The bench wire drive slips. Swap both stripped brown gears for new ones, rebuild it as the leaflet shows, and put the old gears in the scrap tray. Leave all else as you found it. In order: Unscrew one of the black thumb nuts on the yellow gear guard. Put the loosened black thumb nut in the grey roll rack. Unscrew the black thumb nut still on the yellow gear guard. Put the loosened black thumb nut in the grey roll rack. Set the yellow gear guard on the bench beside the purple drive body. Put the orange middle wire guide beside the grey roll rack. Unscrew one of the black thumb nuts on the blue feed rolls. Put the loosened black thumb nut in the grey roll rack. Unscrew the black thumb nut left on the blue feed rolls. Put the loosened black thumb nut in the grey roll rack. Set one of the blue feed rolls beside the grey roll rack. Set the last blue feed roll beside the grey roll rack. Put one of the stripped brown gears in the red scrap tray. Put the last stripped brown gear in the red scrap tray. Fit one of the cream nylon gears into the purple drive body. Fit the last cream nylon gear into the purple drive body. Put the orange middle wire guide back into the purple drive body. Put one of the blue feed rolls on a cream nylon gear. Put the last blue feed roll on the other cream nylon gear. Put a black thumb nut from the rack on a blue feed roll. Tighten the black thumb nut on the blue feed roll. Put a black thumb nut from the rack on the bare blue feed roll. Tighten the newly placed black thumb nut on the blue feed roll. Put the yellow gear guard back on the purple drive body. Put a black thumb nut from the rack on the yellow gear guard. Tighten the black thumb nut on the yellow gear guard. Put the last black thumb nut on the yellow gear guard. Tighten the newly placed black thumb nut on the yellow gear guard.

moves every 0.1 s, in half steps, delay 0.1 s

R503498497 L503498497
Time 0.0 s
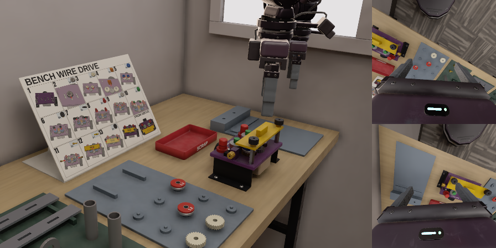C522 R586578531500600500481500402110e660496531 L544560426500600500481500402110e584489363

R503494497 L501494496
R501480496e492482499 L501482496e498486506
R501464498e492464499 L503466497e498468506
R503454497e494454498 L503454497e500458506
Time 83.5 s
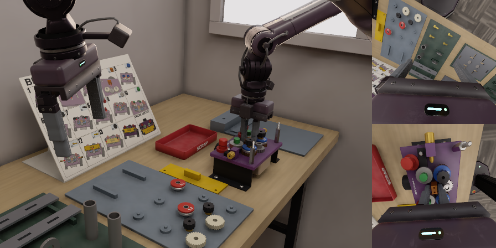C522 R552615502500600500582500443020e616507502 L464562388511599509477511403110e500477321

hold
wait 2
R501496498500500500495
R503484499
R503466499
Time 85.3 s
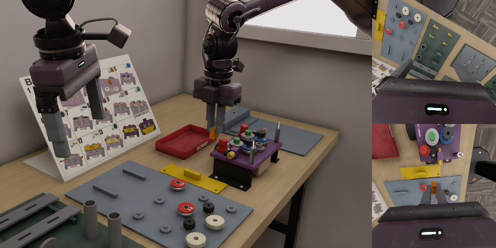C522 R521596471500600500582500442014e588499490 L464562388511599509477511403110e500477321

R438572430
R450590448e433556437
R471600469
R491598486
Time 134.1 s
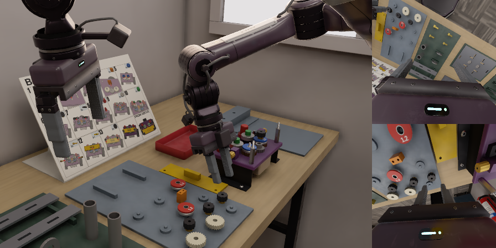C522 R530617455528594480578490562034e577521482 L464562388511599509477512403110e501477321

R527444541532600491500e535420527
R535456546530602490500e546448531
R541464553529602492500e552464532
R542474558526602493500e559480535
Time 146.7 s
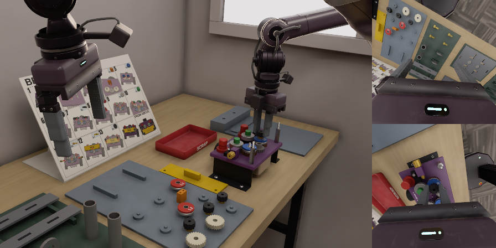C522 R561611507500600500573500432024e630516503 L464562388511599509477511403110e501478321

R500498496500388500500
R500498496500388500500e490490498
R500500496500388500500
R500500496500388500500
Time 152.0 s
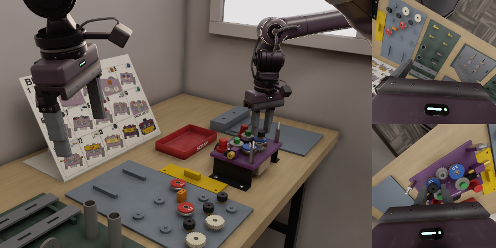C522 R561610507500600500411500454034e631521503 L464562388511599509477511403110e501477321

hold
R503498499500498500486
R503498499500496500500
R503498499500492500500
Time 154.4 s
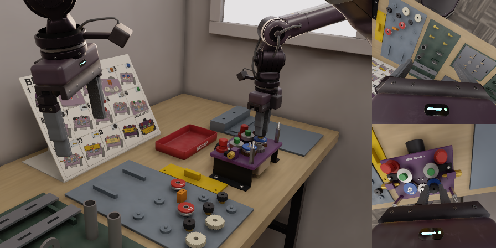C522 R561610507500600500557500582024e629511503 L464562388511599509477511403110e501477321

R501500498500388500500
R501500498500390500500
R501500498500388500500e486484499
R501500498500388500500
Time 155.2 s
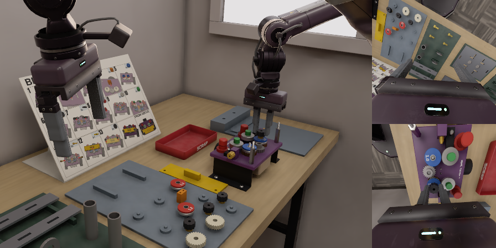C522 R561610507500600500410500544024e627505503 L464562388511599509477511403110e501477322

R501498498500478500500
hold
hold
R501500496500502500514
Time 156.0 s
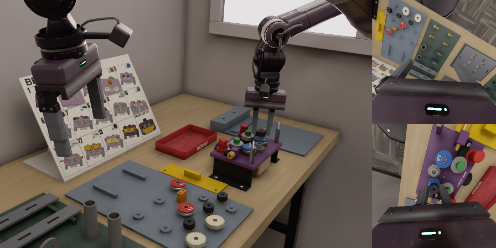C522 R561610506500600500402500522034e626504503 L464562388511599509477511403110e501477321

R503498497500594500500
R503500497500610500500
R502500501500614500500e497512501
R502498501500614500500
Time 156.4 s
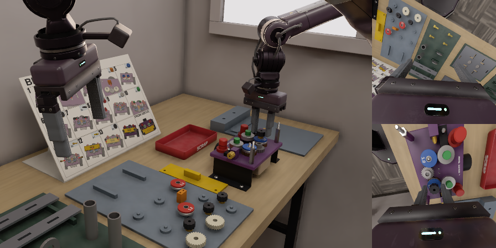C522 R561610506500600500432500573034e627507503 L464562388511599509477511403110e501477321

R503498499500614500500
R503498497500614500500
R503498497500612500500
R503498499500612500500e496508500 Le498500510
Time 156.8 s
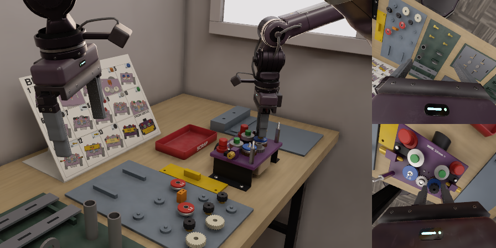C522 R561610506500600500513500599034e629510503 L464562388511599509477511403110e501477321

R503498499501614498500
R501496498500614500500
R501498498502614501500
R501498498500614500500
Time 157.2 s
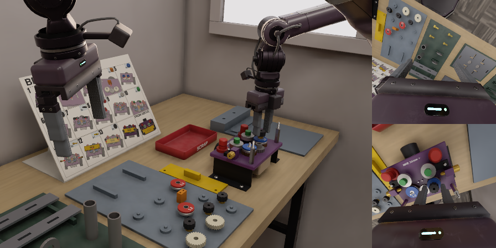C522 R561610506500600499585500553034e630512503 L464562388511599509477511403110e501477321

R501498498500606500500e493506501
R501500498500564500500
R501498498500520500500
hold
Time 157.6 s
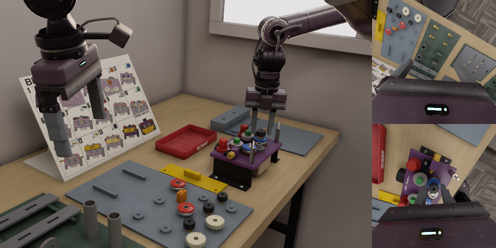C522 R561610506500600500599500484034e630514503 L464562388511599509477511403110e501477321

hold
R501500498500498500486
R501500498500496500500
R501498496500492500500
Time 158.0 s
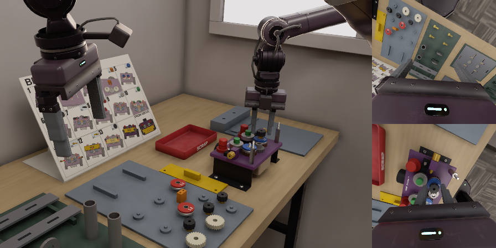C522 R561610507500600500599500484034e630514503 L464562388511599509477511403110e501477321

R501496496500482500500
R503496499500444500500
R501496498500406500500
R501496498502390501500
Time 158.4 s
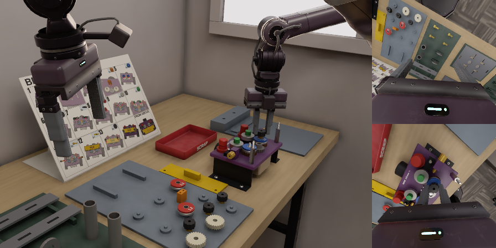C522 R561610506500600499599500516025e630514503 L464562388511599509477511403110e501477321

R501496498502386501500e487482499
R501496498500386500500
R499496497500386500500
R499496497500386500500
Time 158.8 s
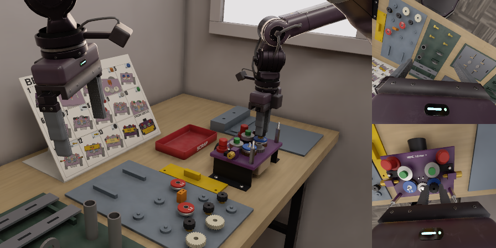C522 R561610506500600500551500586025e629511503 L464562388511599509477511403110e501477322

R499496497500386500500
R499496497499386502500e486482499
R499496497499386502500 Le495506507
R498496495500386500500
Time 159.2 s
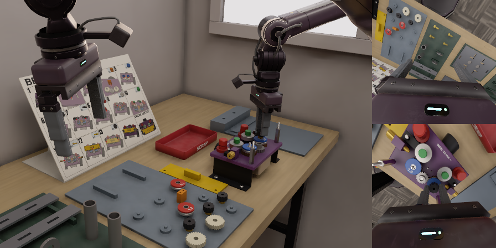C522 R561610507500600500466500594025e628508503 L464562388511599509477511403110e501477322

R498496495500386500500
R498496495499386502500e488478497
R500496494500394500500
R500496494500436500500
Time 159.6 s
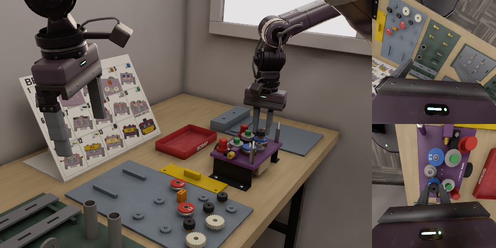C522 R561609507500600501403500526025e626503503 L464562388511599509477511403110e501478321

R500496494498478499500
hold
hold
R500484494
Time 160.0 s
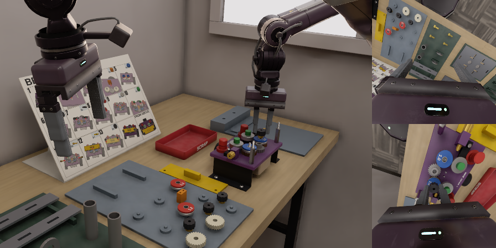C522 R561609507500600501401500516025e626503503 L464562388511599509477511403110e501478321

R497470490499508502500
R476472473499530502500
R456482454501554498500
R431488436501578498500
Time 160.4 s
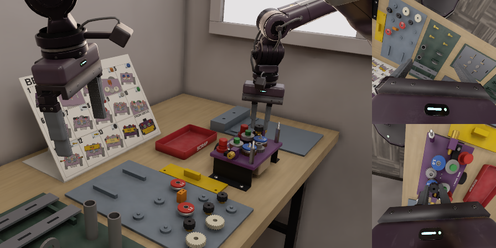C522 R556604501500600500407500537025e622502502 L464562388511599509477511403110e501478321

R411492426500594500500
R405494421499602502500
R405496419499606502500
R405498415500606500500
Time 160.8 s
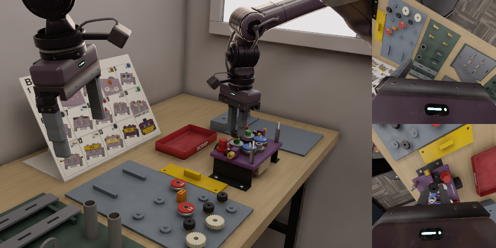C522 R537603487500600500450500587025e608505500 L463562388511599509477511403110e501478321

R403504414500606500500e389512445
R416532430501604503500e403518442
R436562449501600503500
R466590467499578502500
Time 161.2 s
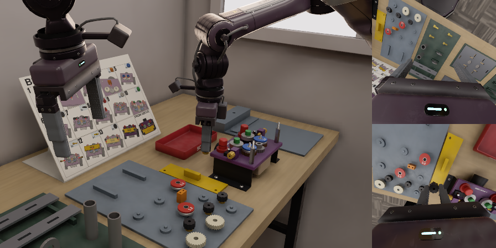C522 R517608470500600500528500596025e585509489 L463562388511599509477512403110e501478321

R487606484499550502500
R500588496502524501500
R506558500
R505530504
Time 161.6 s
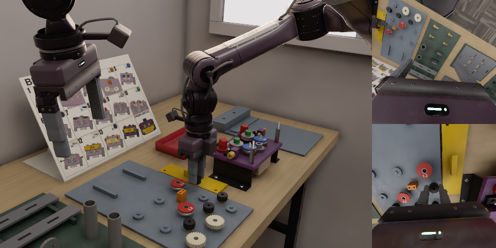C522 R513628466501600500557500582025e578524482 L464562388511599509477511403110e501478321

R503514503499500502500
R503506503
hold
R505500504 L504498501
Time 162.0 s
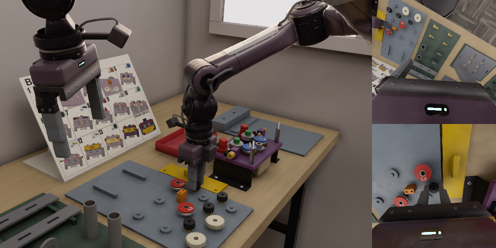C522 R513631466500600500557500582025e577526481 L464562388511599509477512403110e501478321

R503500503
hold
hold
R504500500500500500523
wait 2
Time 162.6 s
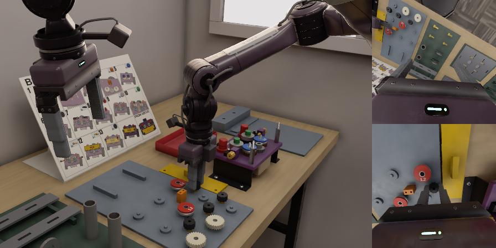C522 R513631467500600500557500582025e577526481 L464562388511599509477512403110e500478321

hold
hold
hold
R502496501
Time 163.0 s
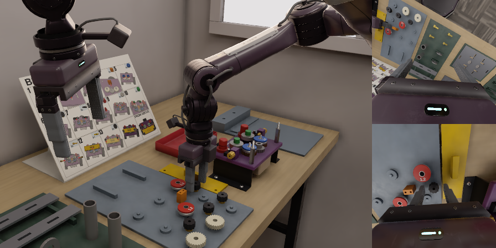C522 R513632467500600500557500582048e578527481 L464562388511599509477512403110e501478321

R502482501
R504462501
R509434506500496500500
R514410512500490500500
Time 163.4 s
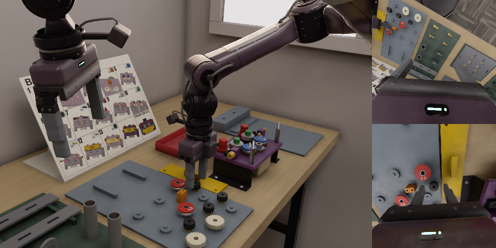C522 R514626467500600500557500582048e579522483 L463562388511599509477512403110e501478321

R532408523500478500500
R554422537500468500500
R578452553498460499500e568458545
R596480566499454497500e581468545
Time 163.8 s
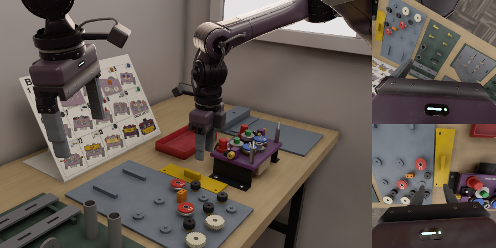C522 R520609472499600501543500590048e587513490 L463562388511599509477512403110e500478321

R604494568500454500500e590480540
R604498559500460500500
R587500547500470500500
R563504536500482500500
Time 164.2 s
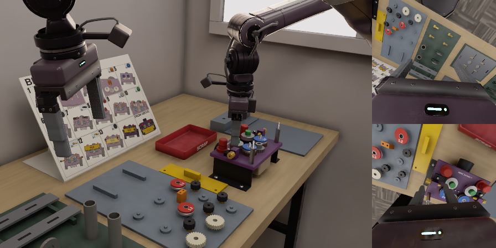C522 R542606486500600500511500599048e609507500 L464562388511599509477511403110e500478321

R535512520501492498500
R514522508
R504520501
R503512499500500500500
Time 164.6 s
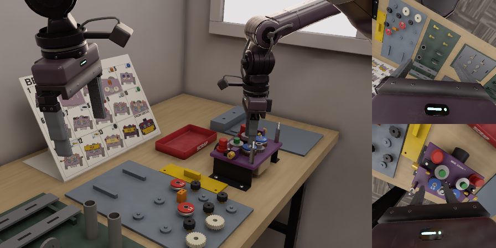C522 R551609492500600500502500600048e617508502 L464562388511599509477511403110e500478321

R503506497
R505502498
R503500499
hold
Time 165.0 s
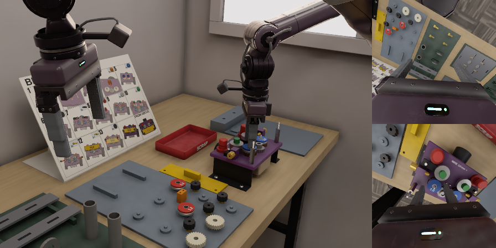C522 R551611492500600500502500600048e617509502 L464562388511599509477511403110e500478321

hold
R501506498
R503514499
R504516500
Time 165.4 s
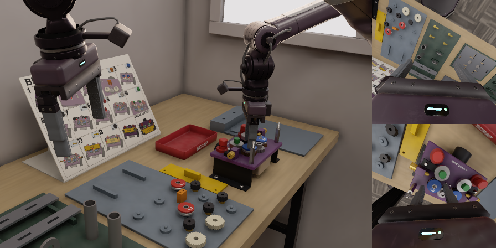C522 R551612492500600500502500600048e616509502 L464562388511599509477511403110e500478321

R504516500
R503512499
R503504499
R503500499
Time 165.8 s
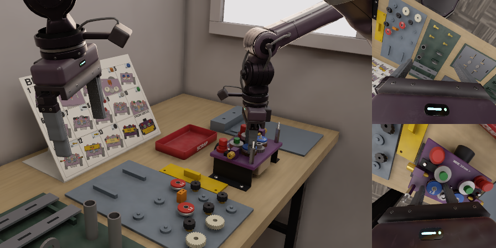C522 R551616492500600500502500600048e616511502 L464562388511599509477511403110e500478321

hold
hold
R503498499500498500486
hold
R501498498500500500500
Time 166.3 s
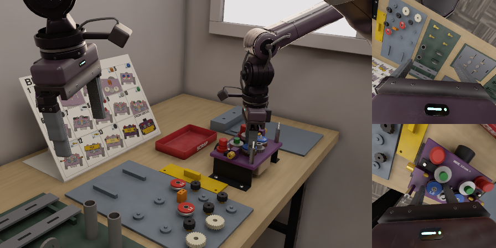C522 R551616492500600500502500600048e616511502 L464562388511599509477511403110e500478321

hold
hold
hold
R503496499
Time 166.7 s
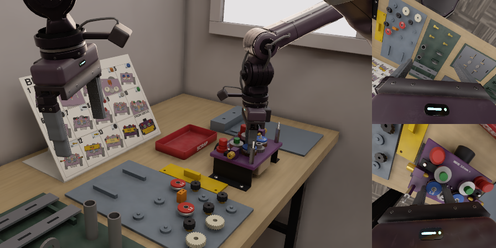C522 R551616492500600500502500600039e616511502 L464562388511599509477511403110e500478321

R503484497
R501466496
R502448494
R501438492500502500500
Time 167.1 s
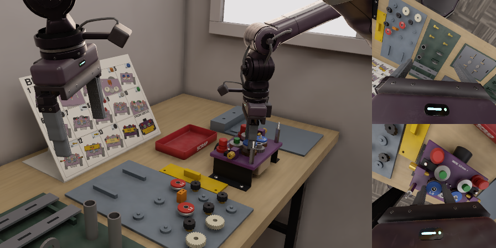C522 R551611492500600500502500600039e617510502 L464562388511599509477511403110e501478321

R493444475500506500500e489474496
R481458451500512500500
R468476418500520500500
R459492391500528500500e422500480
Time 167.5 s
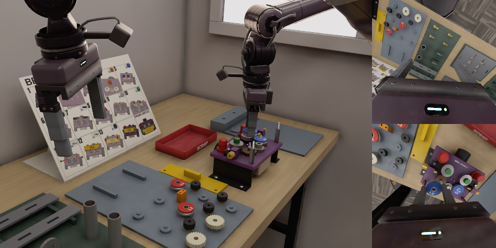C522 R548600484500600500509500600039e616505502 L464562388511599509477511403110e501478321

R460504374500536500500e405492468
R465514372500540500500e406504465
R470538387500542500500e413528463
R474566408500540500500e419552459
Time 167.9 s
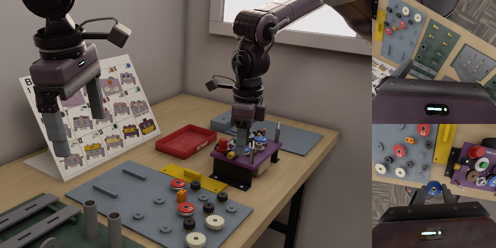C522 R539603457500600500536499593039e598504496 L463562388511599509477511403110e501478321

R483588441499532502500e442564466
R492598467499524502500e467572476
R500580485499514502500
R502552494499506502500
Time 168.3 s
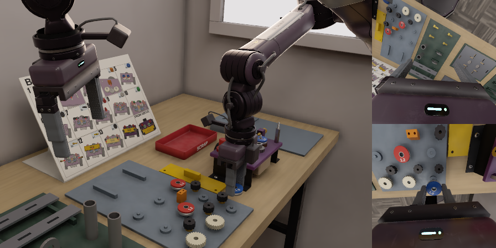C522 R535623444501600500556499583039e584518488 L463562388511599509477512403110e501478321

R502526501
R499512502
R499504502
R501502503
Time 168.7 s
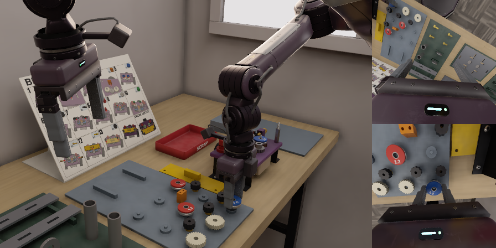C522 R535629444500600500557500582039e583523487 L464562388511599509477512403110e501478321

hold
R502500501
hold
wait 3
R504496501
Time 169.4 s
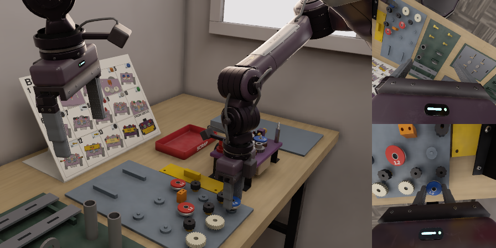C522 R534629444500600500557500582039e583523487 L464562388511599509477512403110e501478321

hold
R504498501
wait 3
R502500501
R502502501
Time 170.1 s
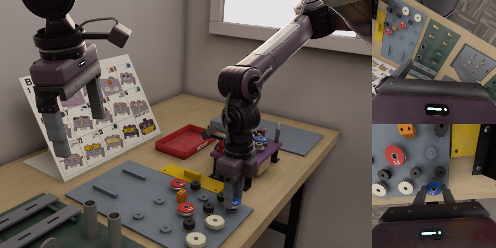C522 R535629444500600500557500582039e583523487 L464562388511599509477512403110e501478321

R502506501
R502508501
R502508501500502500500
R502506501
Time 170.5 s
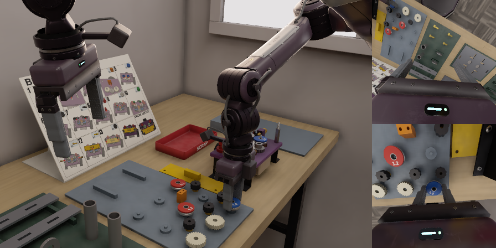C522 R534631445500600500557500582039e583524486 L464562388511599509477512403110e501478321

R502504501
hold
hold
R504498500
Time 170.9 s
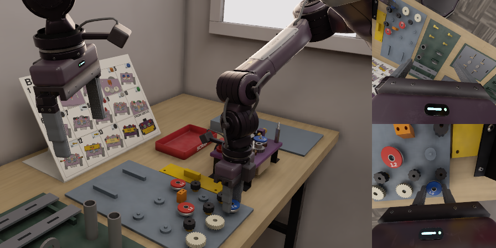C522 R534632445500600500558500582039e583525486 L464562388511599509477512403110e501478321

hold
R503498499500500500515
R502498501500500500508
hold
hold
